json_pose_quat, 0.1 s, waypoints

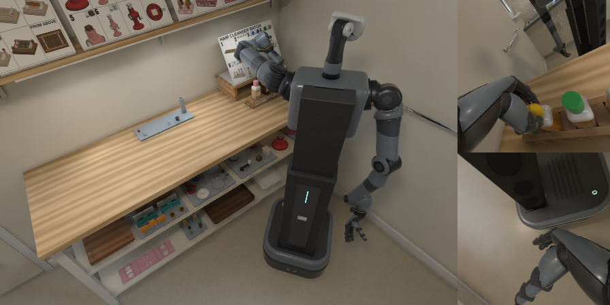R -119 -299 467, -80 -39 -46, 23 52 -82, 96, tips 17 -13 122, 29 106 123, 6 107 125, -18 107 121. L 584 318 1014, 0 -1 -100, 28 96 0, 23, tips 18 -27 124, 25 -66 125, 6 -67 124, -14 -43 56. Base. Camera -986 27 1896, 65 28 -70, 32 -94 -8
{"right": {"position": [-0.119, -0.299, 0.467], "rotation": [0.353, -0.309, -0.798, 0.378], "gripper": 0.096, "thumb": [0.017, -0.013, 0.122], "index": [0.029, 0.106, 0.123], "middle": [0.006, 0.107, 0.125], "ring": [-0.018, 0.107, 0.121]}, "left": {"position": [0.584, 0.318, 1.014], "rotation": [0.002, 0.142, 0.990, -0.002], "gripper": 0.023, "thumb": [0.018, -0.027, 0.124], "index": [0.025, -0.066, 0.125], "middle": [0.006, -0.067, 0.124], "ring": [-0.014, -0.043, 0.056]}, "base": [0.000, 0.000, 0.000]}

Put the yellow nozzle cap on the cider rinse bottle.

{"left": {"position": [0.586, 0.319, 1.013], "rotation": [-0.001, 0.266, 0.964, 0.002], "gripper": 0.009, "thumb": [0.018, -0.037, 0.121], "index": [0.025, -0.061, 0.124], "middle": [0.006, -0.062, 0.122]}, "base": [0.000, 0.000, -0.001]}
